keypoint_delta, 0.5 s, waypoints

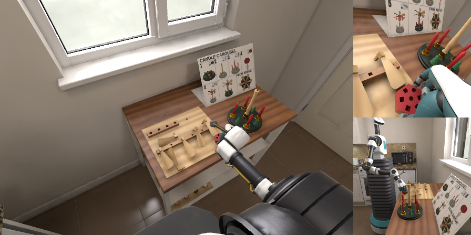R 223 725 494, -23 97 12, 48 0 88, 33, tips 15 13 124, 15 78 125, 7 45 63, -10 42 56, -22 41 51. Base. Head -28 49. Camera 1560, 0 75 66, 100 0 0

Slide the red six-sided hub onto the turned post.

R504428522507501515494501487t501515498i502486498m500500500r500500499l500500500 B500500500
